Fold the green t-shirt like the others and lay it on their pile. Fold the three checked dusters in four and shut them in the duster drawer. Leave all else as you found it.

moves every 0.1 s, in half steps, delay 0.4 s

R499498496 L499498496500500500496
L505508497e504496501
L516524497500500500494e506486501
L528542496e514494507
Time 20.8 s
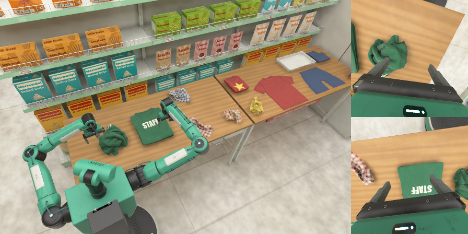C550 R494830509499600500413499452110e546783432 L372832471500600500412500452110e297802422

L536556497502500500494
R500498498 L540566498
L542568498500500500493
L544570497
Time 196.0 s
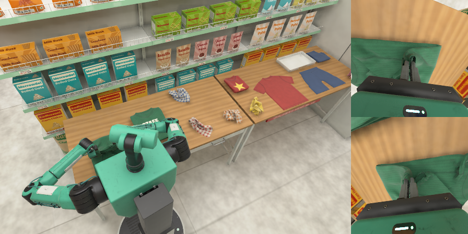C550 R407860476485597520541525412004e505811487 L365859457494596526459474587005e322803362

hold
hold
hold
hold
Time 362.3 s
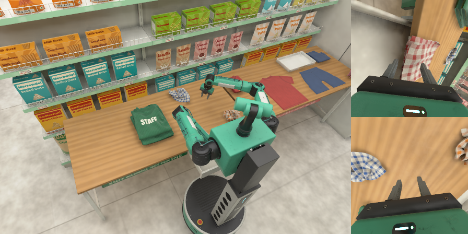C550 R576847598497600507587506451043e667792568 L569886500470571563470430565063e519801509

L500496500502500500460
L500494500502500500460
L500496498500500500464
hold
hold
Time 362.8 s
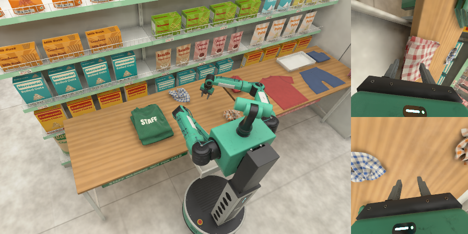C550 R576847597497600507587506451043e667793568 L569885500470571563470430565058e519801509

hold
hold
hold
hold
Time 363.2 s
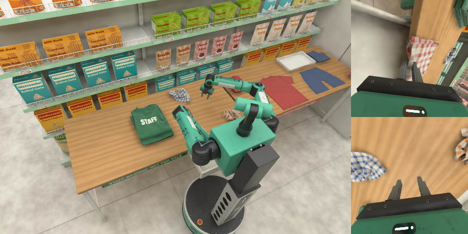C550 R576847597497600507587506451043e667792568 L569885500470571564470430564014e519801509

L500494498497500496500
L500486500493500495500
L498476502491500496500
L496472503489498494500
L497470505488496490500e460456494
L495470505485494489500e457456490
Re496496501 L495468505485494489500
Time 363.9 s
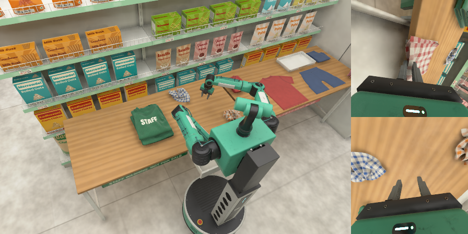C550 R576847598497600507587506451043e667793568 L569884500471573562469432566014e517799509

L497470505487492488500
L497472505487492488500
L497478505490494490500
L497482505492496491500
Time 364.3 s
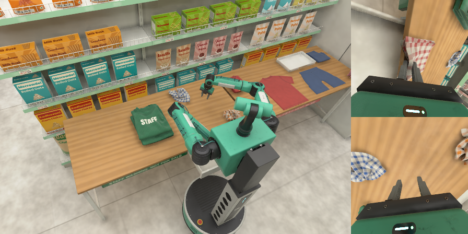C550 R576847598497600507587506451043e667792568 L568878502474580554463440571013e510791508

L496486503495498495500
hold
hold
hold
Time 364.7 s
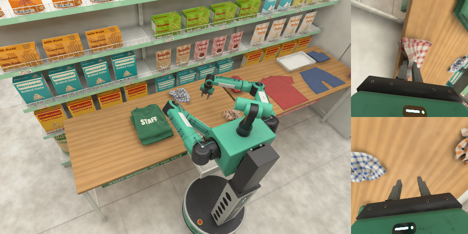C550 R576847597497600507587506451043e667792568 L568872503479587545455451574013e501784505

hold
L498494500493498495500
L498490502486496493500
L497484507481494487500
L495478507476492484500
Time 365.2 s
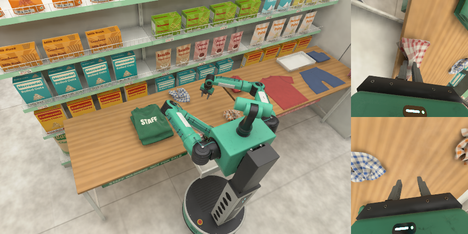C550 R576847597497600507587506451043e667792568 L567870504480588542453454575013e498782504

L495476507475490485500
L498476509475490485500
L499476506476490484500
L501476504479492488500e476482480
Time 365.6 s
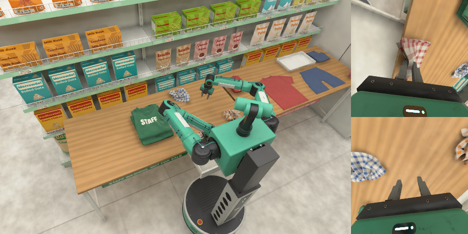C550 R576847597497600507587506451043e667792568 L567869505484593534449463578013e493780501

L500482502484494491500
L500488502489496494500
hold
L502498498
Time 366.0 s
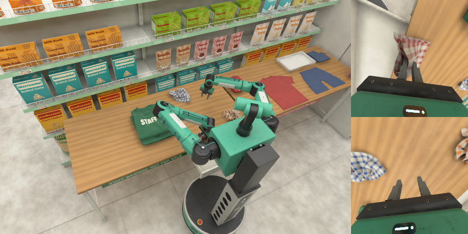C550 R576847597497600507587506451043e668792568 L566864507493599515440484578013e485776495

hold
L500498498
hold
L500498498500498500500
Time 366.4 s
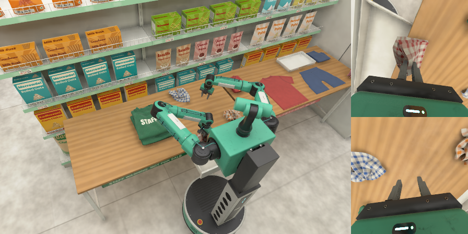C550 R576847597497600507587506451043e668792568 L567861508498600506437494577013e482774493

hold
B499500500
B491496500
B477491500
B463486500
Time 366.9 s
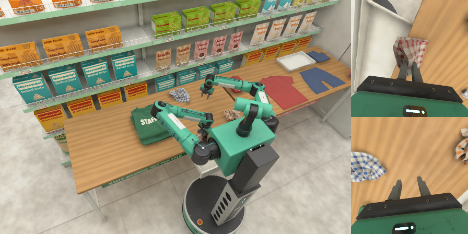C550 R576847597497600507587506451043e668792568 L567861508498600506437494577013e482774493

L508494490 B454482500
B450480500
B452481501
R496504503 B460484501
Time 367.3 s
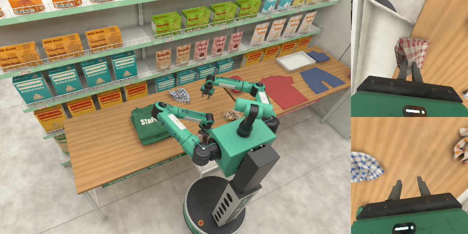C550 R578848595497600506587505451043e671792565 L569862505498600505436495577013e486774490

B472489500
B487495499
hold
hold
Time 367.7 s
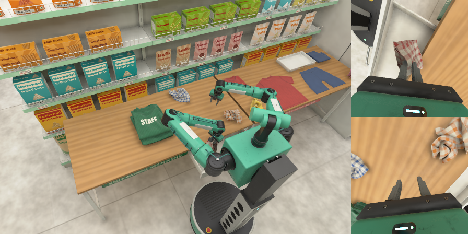C550 R596847579497600507587507451043e687792550 L587861489497600506436494577013e502774475

hold
hold
hold
hold
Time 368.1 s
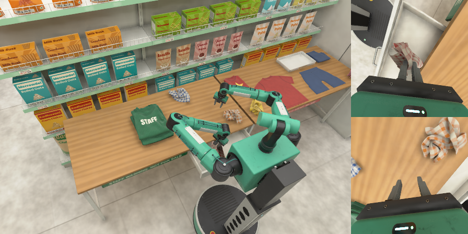C550 R602847573497600507587506451043e692792544 L592861484497600506436494577013e507774469

hold
hold
hold
hold
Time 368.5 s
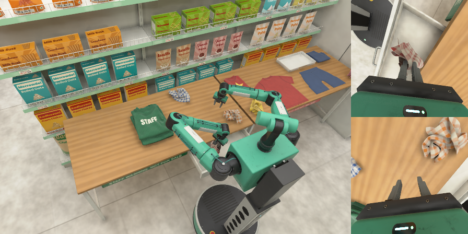C550 R601847574497600507587506451043e693792544 L592861484497600506436494577013e508774469

hold
hold
hold
hold
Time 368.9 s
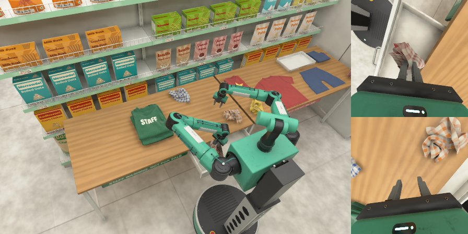C550 R601848574497600507587506451043e693792544 L592861484498600505436494577013e507774469

hold
hold
hold
hold
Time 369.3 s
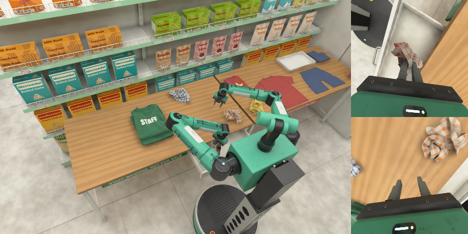C550 R601847574497600507587506451043e693792544 L592861484498600505436494577013e507774469

hold
hold
hold
hold
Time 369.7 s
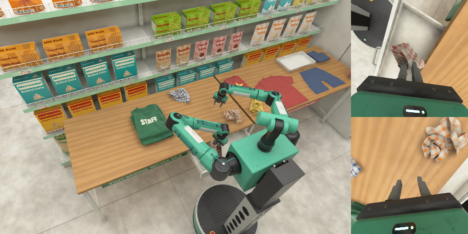C550 R601847574497600507587506451043e693792544 L592861484498600505436494577013e507774469

hold
hold
hold
hold
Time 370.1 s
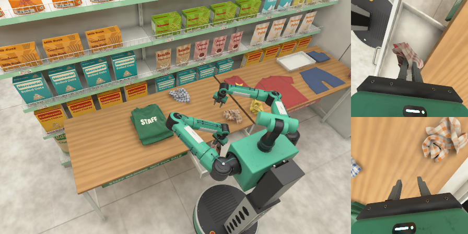C550 R601847574497600507587506451043e693792544 L592861484498600505436494577013e507774469

hold
hold
hold
hold
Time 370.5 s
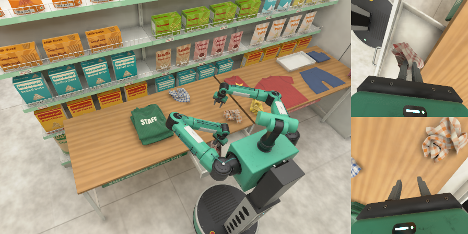C550 R601847574497600507587506451043e693792544 L592861484498600505436494577013e507774469

hold
hold
hold
hold
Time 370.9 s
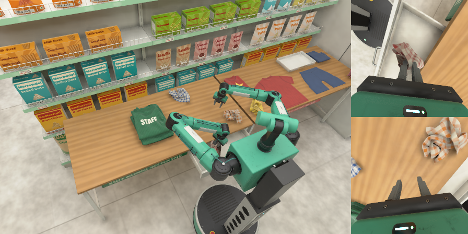C550 R601847574497600507587506451043e693792544 L592861484498600505436494577013e507774469

hold
hold
hold
hold
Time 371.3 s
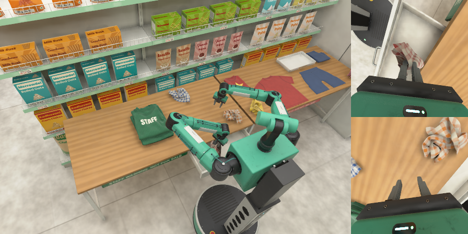C550 R601847574497600507587506451043e693792544 L592861484498600505436494577013e507774469

hold
hold
hold
hold
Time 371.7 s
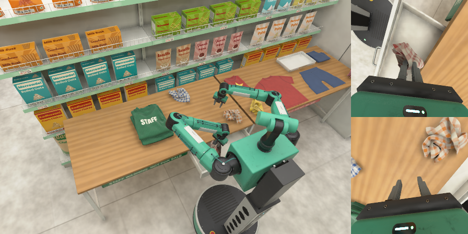C550 R601847574497600507587506451043e693792544 L592861484498600505436494577013e507774469

hold
hold
hold
L502498500500494498500
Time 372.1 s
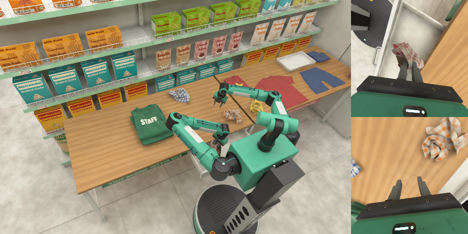C550 R601847574497600507587506451043e693792544 L592861484498600505436494577013e507774469

L502498502499486494500
L505500503496480493500
L507500503496476491500
L507500503496474489500
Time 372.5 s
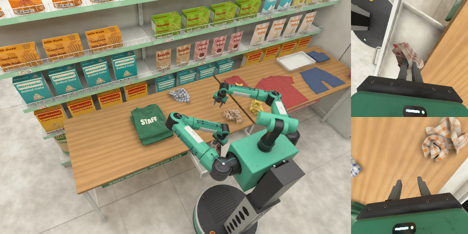C550 R601847574497600507587506451043e693792544 L592861484498600505436494577013e507774469

L507502505496472489500
L507502505498472488500
L507502503498472488500
L506502501496474489500
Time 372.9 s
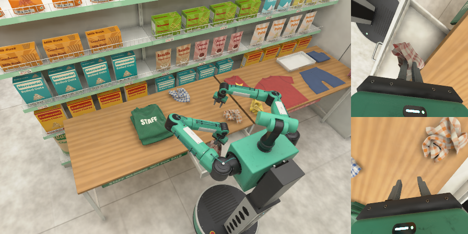C550 R601847574497600507587506451043e693792544 L593861485502600503426499568013e506776468

L507502503496474489500
L507504503496472489500e489514488
L506504501496472489500
L506504499498474488500
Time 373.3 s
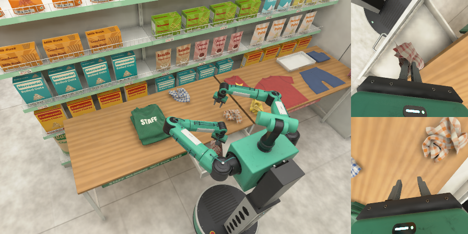C550 R601847574497600507587506451043e693792544 L594862486510599502414508550004e502781465

L506504499500474488500
L506504501500472488500
L506504501502472487500
L506506501501472485500
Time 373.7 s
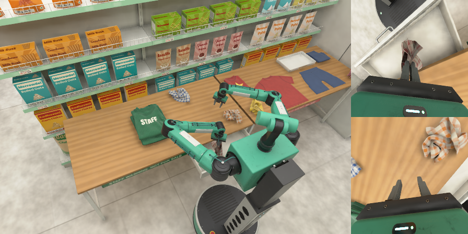C550 R601847574497600507587506451043e693792544 L596863487518598501407517532004e500784463

L505506503501474485500
L505508503500474488500
L505510503500474488500
L506512501501472485500
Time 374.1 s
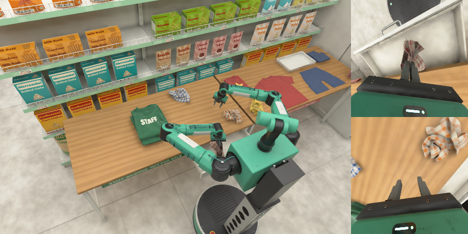C550 R601847574497600507587506451043e693792544 L597864487525597504404524515004e497789458

L504512501501472485500
L502512502501474485500e489526476
L500514500499476486500e489526474
L493520495499480486500
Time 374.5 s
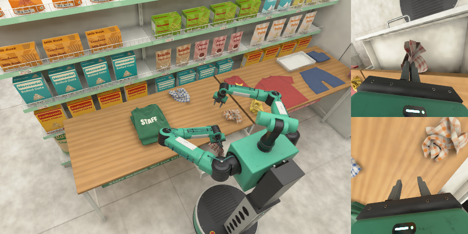C550 R601847574497600507587506451043e693792544 L598866488534593511406535494004e494795454

L484526491500484488500
L477528486500488490500
L475528485498490490500
L475526487498492490500
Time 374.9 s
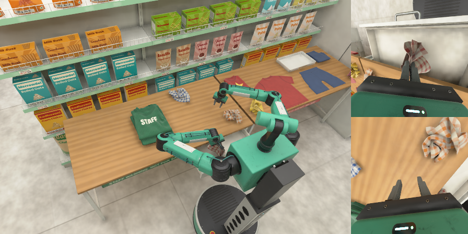C550 R601848574497600507587506451043e693792544 L598869489541589518414544476004e491802448

L475526487498492492500
L475524485
L472524483
L470524484e487494474
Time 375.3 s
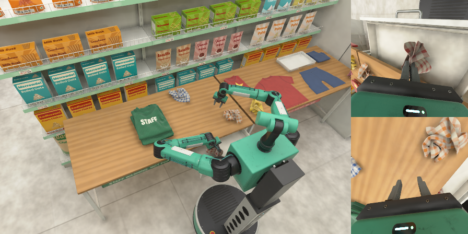C550 R601847574497600507587506451043e693792544 L594875487546586522421551467004e487808438

L470524484
L473524485
L473526485
L475528485
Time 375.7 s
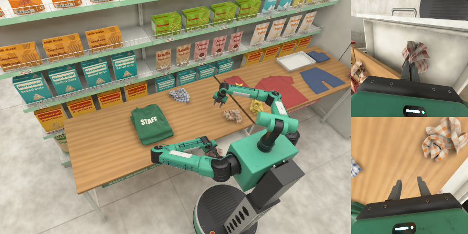C550 R601847574497600507587506451043e693792544 L588881484548584523424554464004e483810429

L475530487498500502500
L475530489497500505500
L477530486497500507500
L479532486497500507500
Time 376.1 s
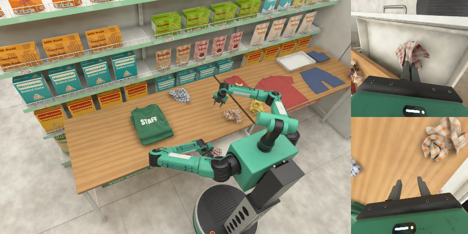C550 R601847574497600507587506451043e693792544 L582887481548584523424554464004e481809423

L479532488497498507500e502502498
L482530491
L486524493499500504500
L488520492499500504500
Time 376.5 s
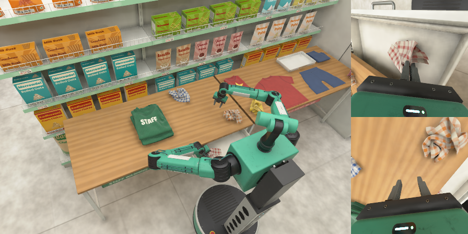C550 R601847574497600507587506451043e693792544 L577893479547586522422551464004e480810420

L493514493
L497508496498500502500
L500500498
hold
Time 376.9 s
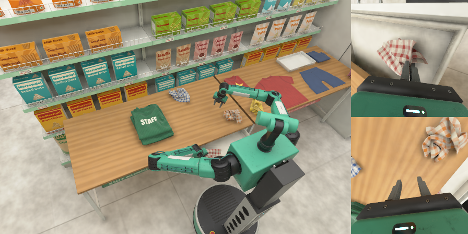C550 R601847574497600507587506451043e693792544 L572900477543588520420547462004e480811419

hold
hold
hold
hold
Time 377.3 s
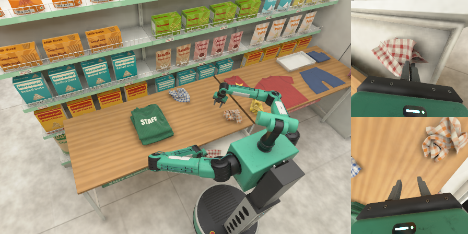C550 R601847574497600507587506451043e693792544 L571902476541589519420546462004e480811419

L504500499
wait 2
L500498498
hold
R508498490498502502500
R520500476496508503500
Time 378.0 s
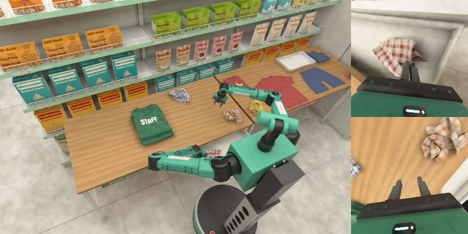C550 R601847574497600507587506451043e693792544 L571902476541589519419546462004e480812419

R534502456493514505500
R543504438489518508500
R547506431487520509500
R545508430485522509500
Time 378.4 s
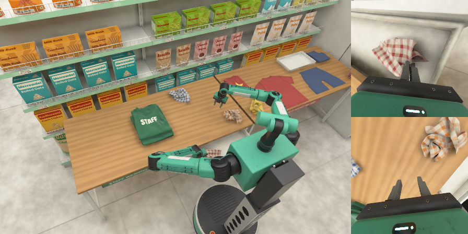C550 R602847573496600506586506450043e693792544 L571902476541589519420546462004e480812419

R541514429485522509500
R538516427486522511500
R536518425486522511500e561512478
R536518425484520511500
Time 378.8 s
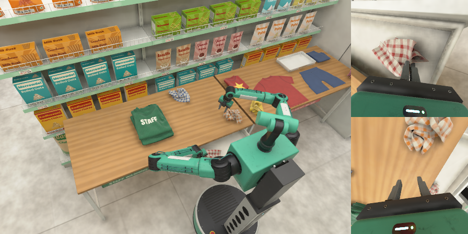C550 R611849560491600500578507438043e705795542 L571902476541589519419546462004e480812419

R532520424484518511500
R527526423484516513500
R520530425487516515500
R516532427487514515500
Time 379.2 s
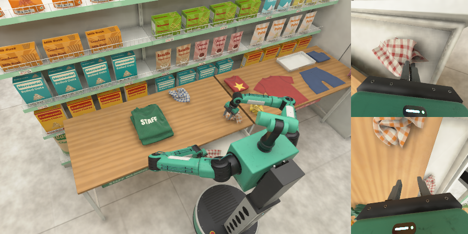C550 R618852546483598493568506427043e719798537 L571902476541589519419546462004e480812419

R512534428487514515500
R508536427487514515500
R506536429488512513500
R504534438490510510500
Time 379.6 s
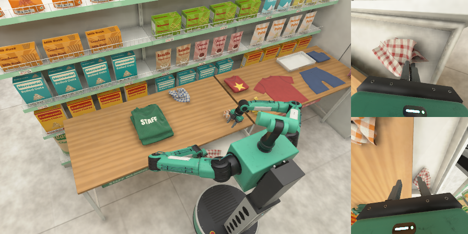C550 R624859528471594485556504417043e731802530 L571902476541589519419546462004e480812419

R500528451492508510500
R499520464493506507500
R499512476495504505500e503502495
R500504488
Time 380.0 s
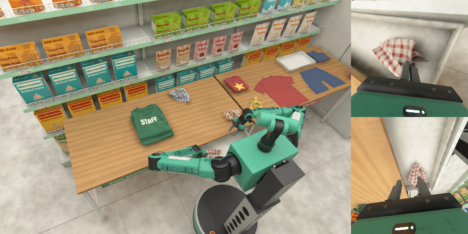C550 R625867514460589480547501412043e739807524 L571902476541589519419546462004e480812419

hold
hold
L502506498
L502510498500500500514
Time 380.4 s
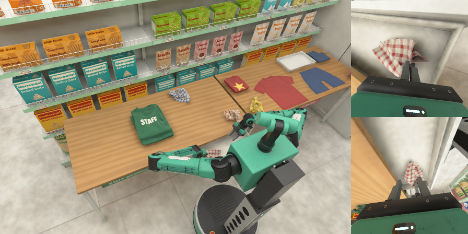C550 R625871507455586478544500410043e742810521 L571902476541589519419546462004e480812419

L500504500500500500512
L500496500
hold
L500494498
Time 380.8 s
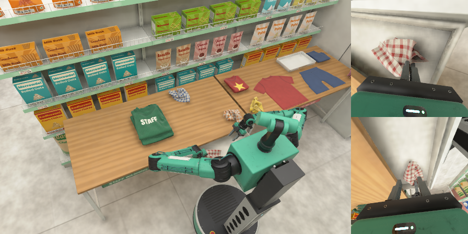C550 R625871507455586478544500410043e742809521 L571903476541589519419546462005e480812419

L493484495
L488472492500500500507
L488462490499500504500e489470496
L489454488496500509508
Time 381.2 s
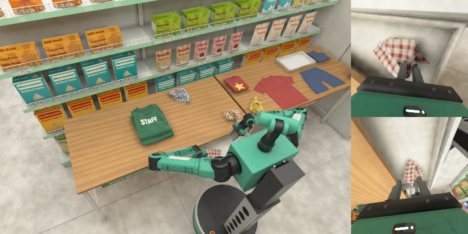C550 R625871507455586477544500410043e742809521 L571903476541589519419546462016e481812419

L495452485493500514500
L498452482491500518503
L502452479492500520500
L504452479492500520503
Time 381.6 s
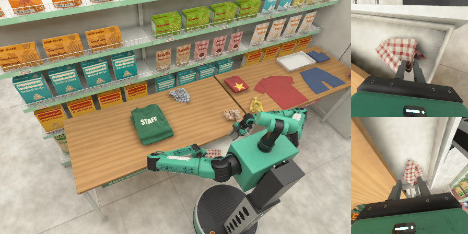C550 R625871507455586477544500410043e742809521 L569898475540590519419545462023e479808417

L509458484491500518500
L514466489493500514500e514484548
L515474495494500511500
L511482496495500507500
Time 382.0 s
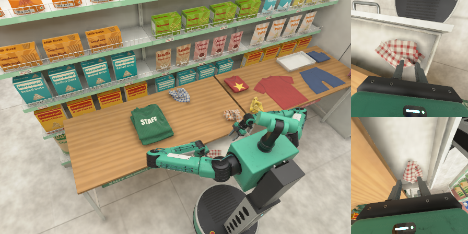C550 R625871507455586477544499410043e742809521 L568887471527595513414530459033e478803420

L507490496
hold
hold
hold
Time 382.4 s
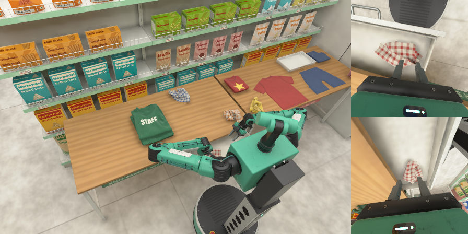C550 R625871507455586477544499410043e742810521 L571880469517598509411519458033e480800429

R496500493504498497500 L502500498500508502500
R491500487507492495497 L503500495501516504500
R486502482509488492507 L503500495503526504500
R484506479510486490508 L501502496503532505503
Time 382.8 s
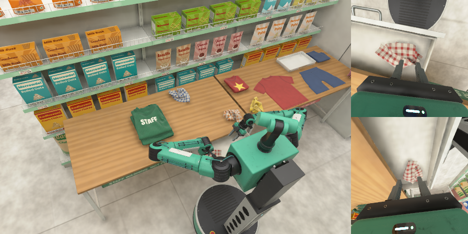C550 R625871507455586478544500410043e742809521 L572879469517598508411519458033e481800430

R481508477510484490500 L503504495501534506500
R481508477510482490507 L503504495501534506495
R484510479510482490500 L503504495503534505500
R486512480513484491500 L503506493503534505495e508486521
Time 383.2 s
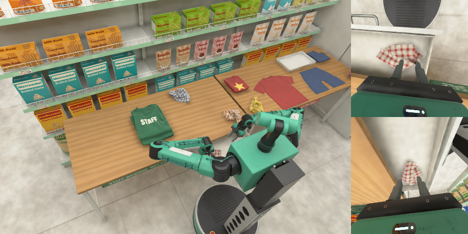C550 R623871505459589479548501412040e738811523 L572879469516598507407517469033e481799432

R486514480513484491500 L505506493503534504500
R486514482510484490495 L505506495501534506500
R487514484510484490500 L504508497501534506500
R487514484512484489500 L504508497503534505500
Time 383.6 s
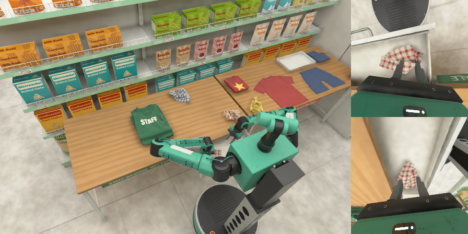C550 R619874500469593482560504420037e728815528 L573881468513599505401513497030e483798436

R489514484512484489500 L503510495503534505500
R491516484510484490496 L505510493503534505503
R491516487511484492500 L505510495501534506500e513490526
R491516487511484492500 L505508497501534504500e513486526
